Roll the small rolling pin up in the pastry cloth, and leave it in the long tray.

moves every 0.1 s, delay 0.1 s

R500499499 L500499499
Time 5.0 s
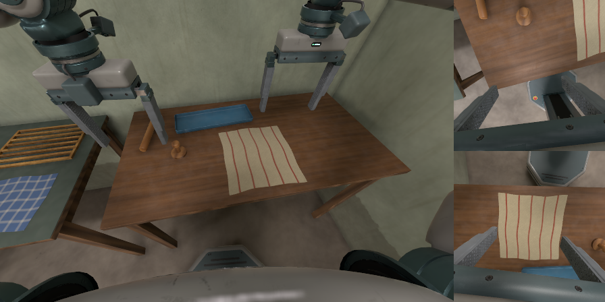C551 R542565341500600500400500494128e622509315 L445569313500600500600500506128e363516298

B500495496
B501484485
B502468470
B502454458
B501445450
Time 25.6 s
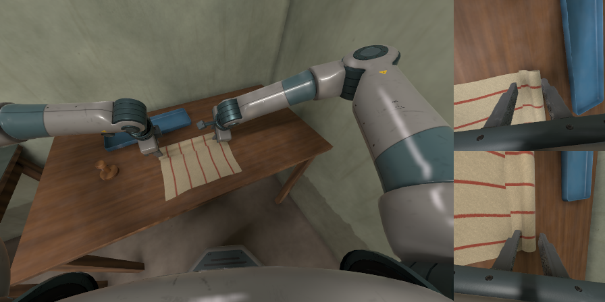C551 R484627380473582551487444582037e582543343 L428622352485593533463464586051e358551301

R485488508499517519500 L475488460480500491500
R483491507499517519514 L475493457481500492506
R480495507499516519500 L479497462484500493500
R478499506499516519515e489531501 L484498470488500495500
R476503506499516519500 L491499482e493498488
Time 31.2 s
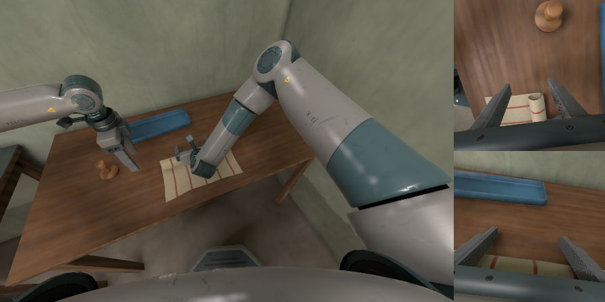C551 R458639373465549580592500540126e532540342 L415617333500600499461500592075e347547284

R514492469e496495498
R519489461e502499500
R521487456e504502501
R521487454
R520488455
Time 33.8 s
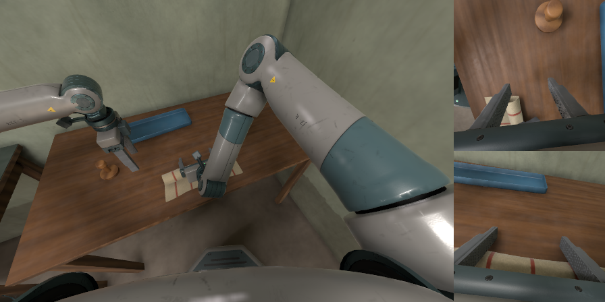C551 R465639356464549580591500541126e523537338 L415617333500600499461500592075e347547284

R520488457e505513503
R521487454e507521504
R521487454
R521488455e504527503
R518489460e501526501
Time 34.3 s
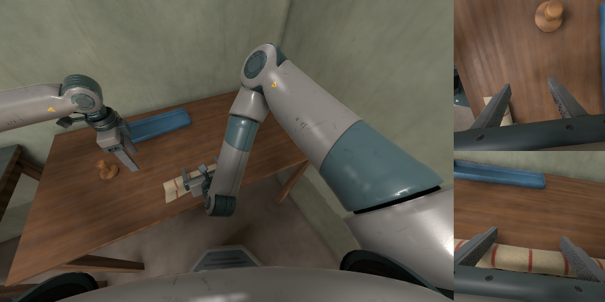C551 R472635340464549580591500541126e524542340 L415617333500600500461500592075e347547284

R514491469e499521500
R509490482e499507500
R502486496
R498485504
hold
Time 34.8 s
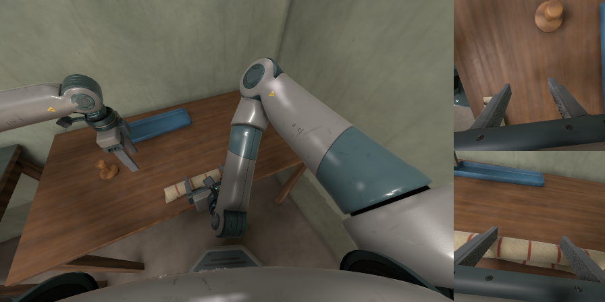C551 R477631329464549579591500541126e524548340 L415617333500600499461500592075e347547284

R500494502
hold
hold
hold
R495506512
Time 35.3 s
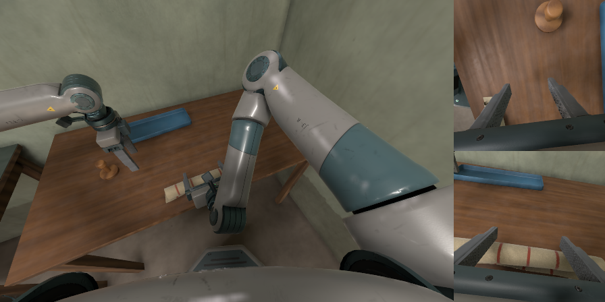C551 R476628331465549580591500541126e525545340 L415617333500600499461500592075e347547284

R490513525e508496502
R486521535e503493500
R486525534e491490496
R491525522500500500500e483493494
R497520508e479497492
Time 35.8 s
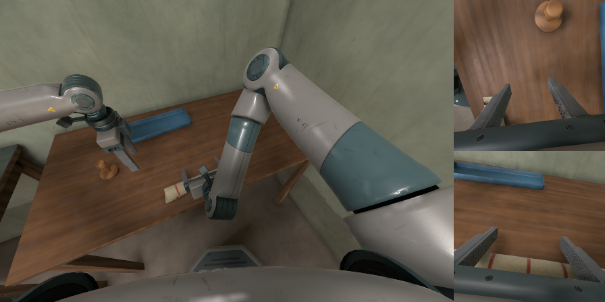C551 R472635341465549580591500541126e526544340 L415617333500600499461500592075e347547284

R504511490e486506495
R511500477
R517491462e500521500
R522487453e500526501
R521486454e503533501
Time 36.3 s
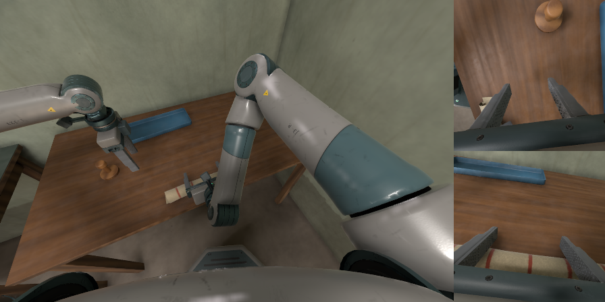C551 R475638335465549580591500541126e521545338 L415617333500600500461500592075e347547284

R517487463e501527500
R509486481e505512502
R502484497
R499487504
R499492504
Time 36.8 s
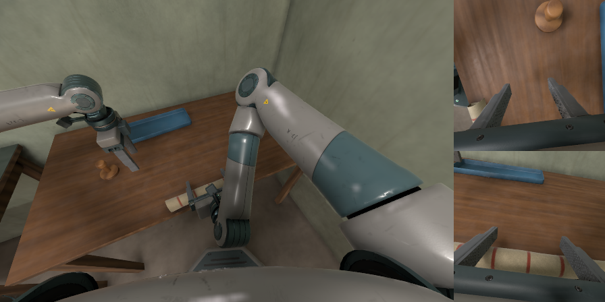C551 R479632325465549580591500541126e522553339 L415617333500600499461500592075e347547284

hold
hold
hold
hold
R500495505499500500495 L503499498
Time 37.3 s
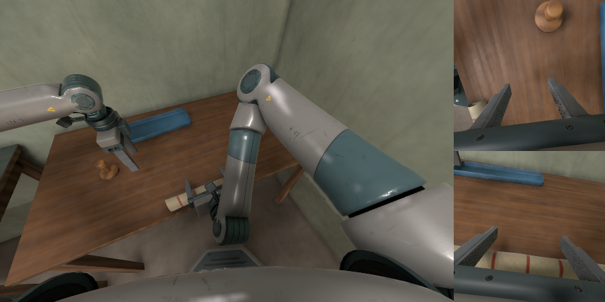C551 R479631326465549580591499541126e523551339 L415617333500600499461500592075e347547284

R499490512497500498478 L505499497
R499481524494500496500e532451509 L509499495
R499473534491499494485e544432506 L513499494
R503469542489498493500e558423503 L519499492
R508469546490497492491e564424499 L525499489
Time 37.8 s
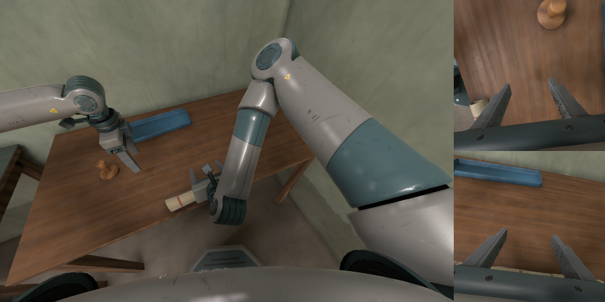C551 R478625334468556576591498541089e530539341 L418617332500600500461500592075e347547285

R519474549492496493500e578446499 L533499486
R529480551494496493492e591475501 L539499483
R537486551496496494500e603502502 L544499481500499500500
R542490552498495494493e603515498 L547499480
R544492552499495494500e595517492 L548499480
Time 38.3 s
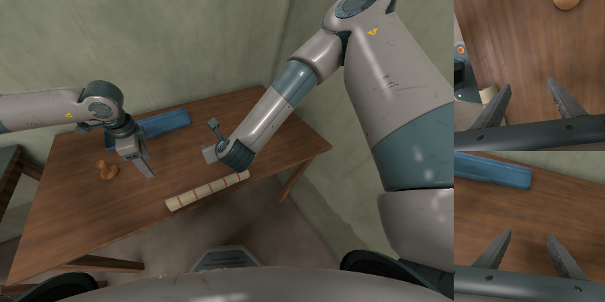C551 R487616355471567569589492545065e562520342 L432617326500600500460500592075e353547294

R545492553499495494492e585514486 L547499479
R544491552499495494500e576512482 L547500478
R544491552499495494492e563504480 L547500478
R544491552499495494500e554503480 L548500479
R544491552499495494493e544500481 L547499480
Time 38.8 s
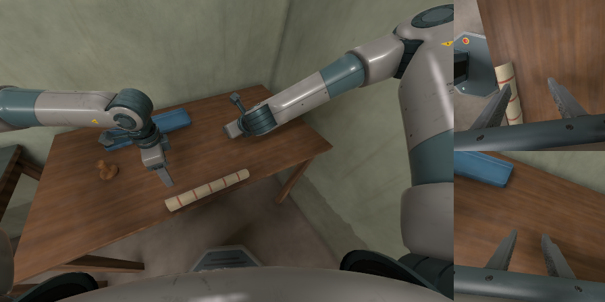C551 R505613377472571565584486552049e596525336 L451617318499600500460500591075e365546308

R542491550499495494500e534496483 L545499480500499500500
R539492546499495495500e527496485 L542499481
R531493537499496496500e518495489 L534499484
R522495526 L524499489
R512496514500499498500 L513499493500500499500
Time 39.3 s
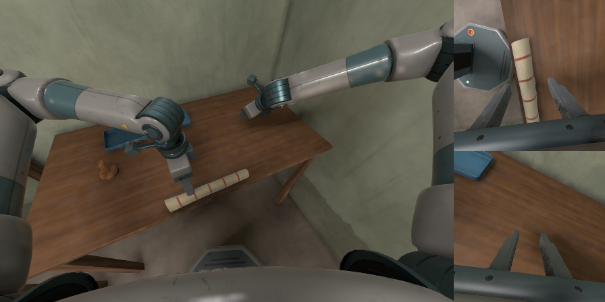C551 R520611396473574562579481558042e610524329 L468617311499600500459499591075e384546323

R505498506501500499497
R501498501501500499500 L501500498
R500499499
hold
hold
hold
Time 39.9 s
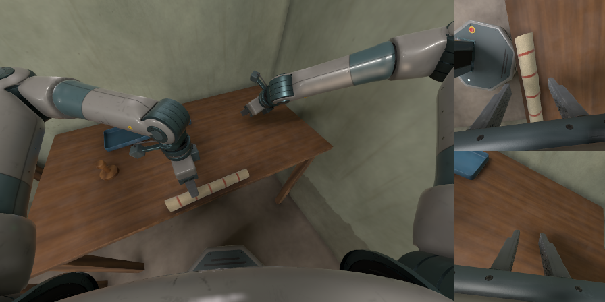C551 R523610399473574562579479558039e612523328 L470618310500600500459500591075e387546325

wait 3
R499499499
hold
hold
R499499499 L505504501
L510510504
L520521508
L527530512
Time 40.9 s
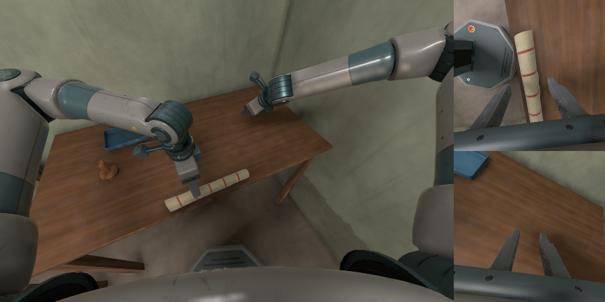C551 R522610399473574562579479558039e612523328 L472619311500600500459500591075e389547325

L529537513
L526540511
L518539507
L510535503
L503527501
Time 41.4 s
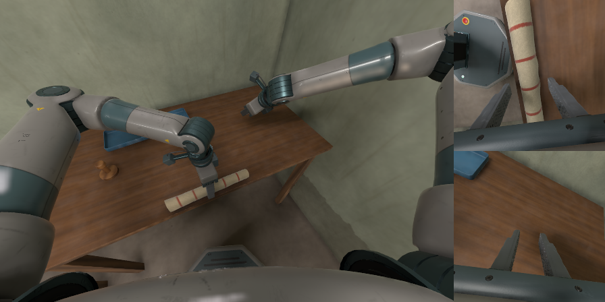C551 R522610399473574562579479558039e611523328 L482635315499600499459500591075e399558330

L500519500
L500510500
hold
hold
L500499499501500500460
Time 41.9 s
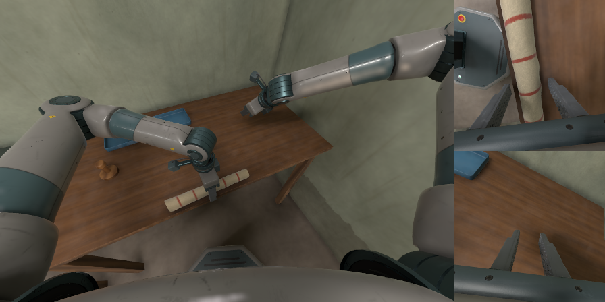C551 R522610399473574562579479558039e611523328 L482641315500600500459500591075e400565330

L500499499501500500460
L499499499500500500460
L499499499500500500489
hold
hold
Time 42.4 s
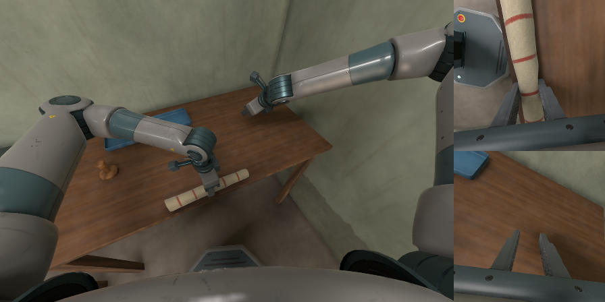C551 R522610399473574562579479558039e611523328 L482641315500600500459500591035e400565330

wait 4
L498492500
L498482500
L497465502500499499500
L496452503
L493444507e489458498
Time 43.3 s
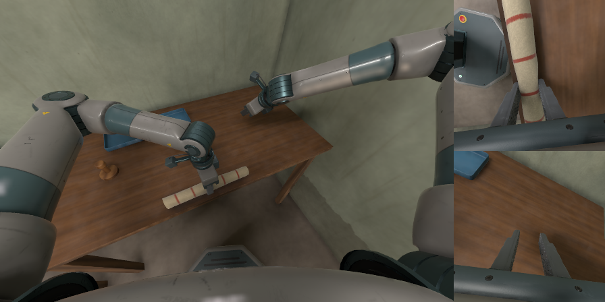C551 R522610399473574562579479558039e611523328 L482635316500600500458500591035e399562330

L488446511
L478457521
L468472531500499501500
L459485540
L453493545
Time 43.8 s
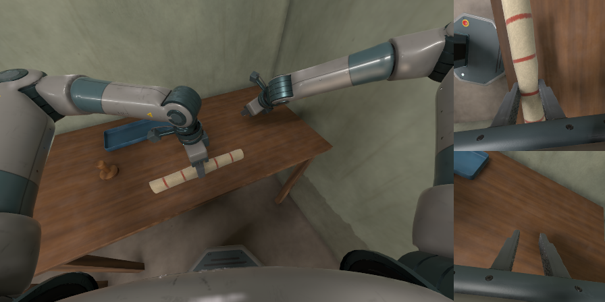C551 R522610399473574562579479558039e611523328 L474617324500600500458500591035e391548327

L451497548500499500500
L450499549
L450499550501499500500
L450499550e475501481
L450498550e480500484
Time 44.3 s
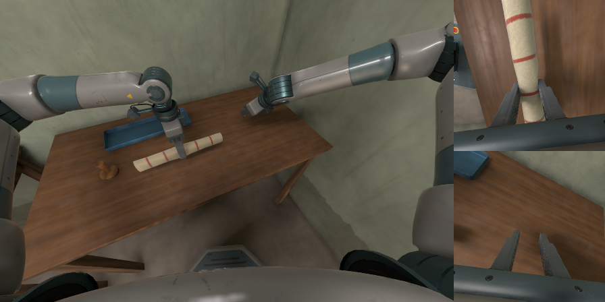C551 R522610399473574562579479558039e612523328 L454617344500600499457501590035e375548317

L450498549501499500500e486499488
L451498549e488501490
Re498500501 L450499549e493500494
L451499549501499501500
L450499550
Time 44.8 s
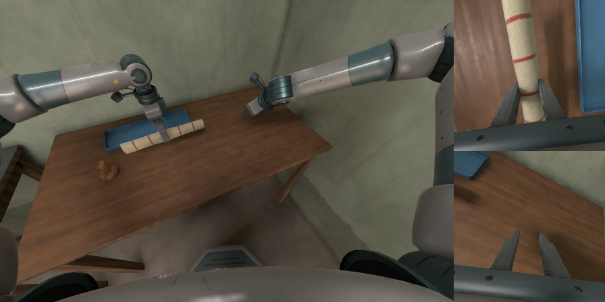C551 R522611399473574562579479558039e612523328 L434617365501600499456501590035e368548311

L451498550
L451498550501499501500
L452501549
L453505547
L458513543501499501500
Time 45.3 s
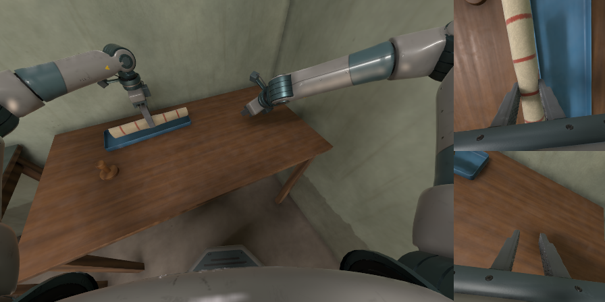C551 R522610398474574562579479558039e612523328 L413617386501600499455501589035e370548312

L463519538
L473521529
L482519519
L491511510
L497505503501499500500
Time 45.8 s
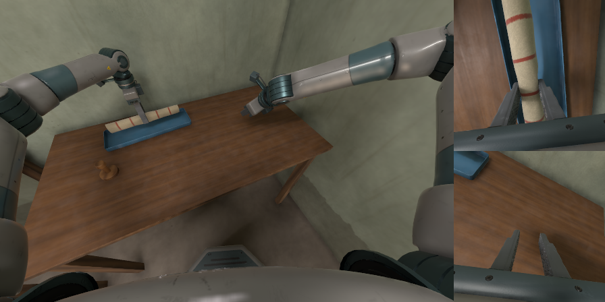C551 R522610398474574562579479558039e612523328 L400624399500600499454501589035e376552317

hold
L501499499
hold
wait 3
L502498499
hold
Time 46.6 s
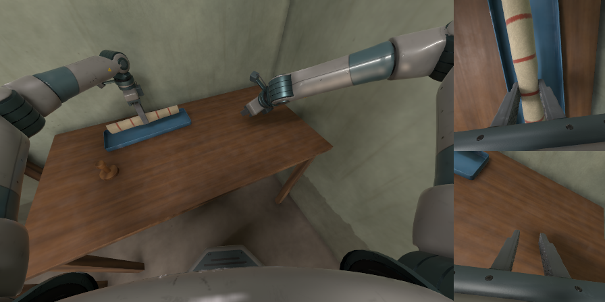C551 R522610398473574562579479558039e612523328 L400626400500600500453500588035e376553317

L502498499
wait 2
L501504499
L500512499500501500500
L500523500
L499529502
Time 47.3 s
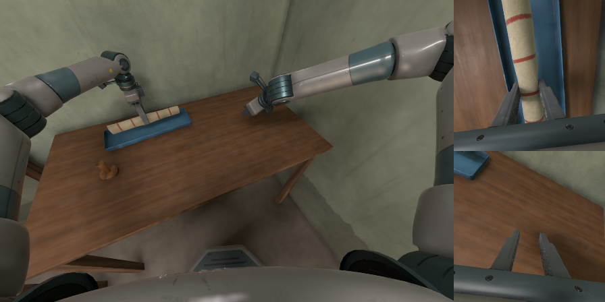C551 R522610398473574562579479558039e612523328 L400627400500600500453500588035e377554318

L498529504
L497525505501500501500
L497517504
L498512503
hold
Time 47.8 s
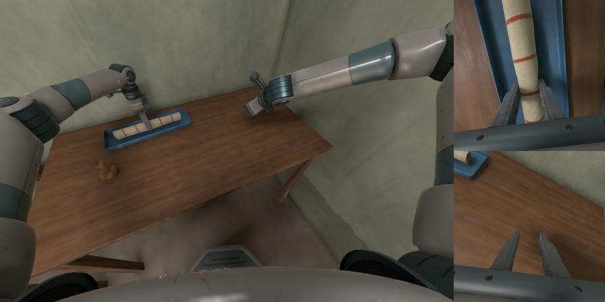C551 R522610398474574562579479558039e612523328 L399638402500600500454500589035e379559319

hold
hold
hold
L500491499500500500527
L500482499
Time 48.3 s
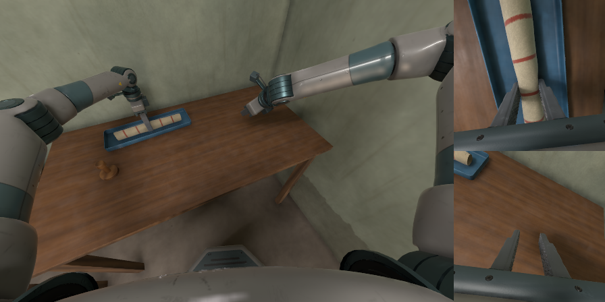C551 R522610398473574562579479558039e612523328 L399640402500600500454499589041e380560319

L500466498
L502453495499500499528
L505445487
L509444478
L513450467e478474483
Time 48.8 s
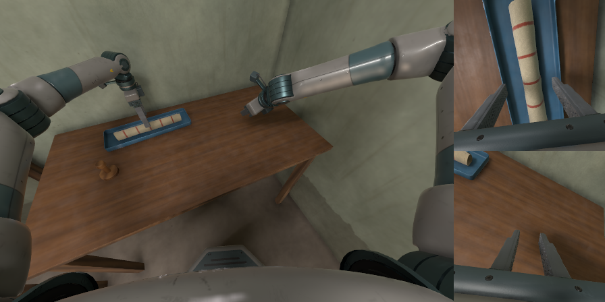C551 R522610398473574562579479558039e612523328 L399625401500600500454500589090e378554318

L517457461
L516468463
L512477471
L507487483
hold
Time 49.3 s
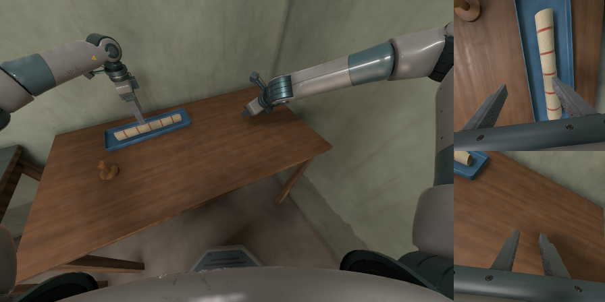C551 R522611399473574562579479558039e612523328 L405610388500600500454500589090e368545311

hold
hold
hold
hold
hold
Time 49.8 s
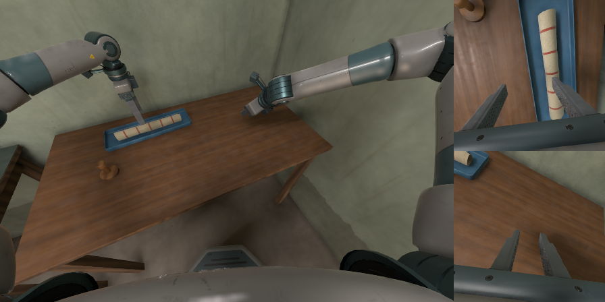C551 R522611398473574562579479558039e612523328 L405610387500600500454501589090e368545310

hold
hold
hold
hold
hold
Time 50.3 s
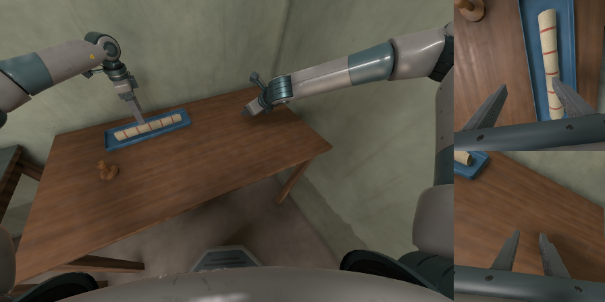C551 R522611398473574562579479558039e612523328 L405610387501600499454501589090e368545310

done
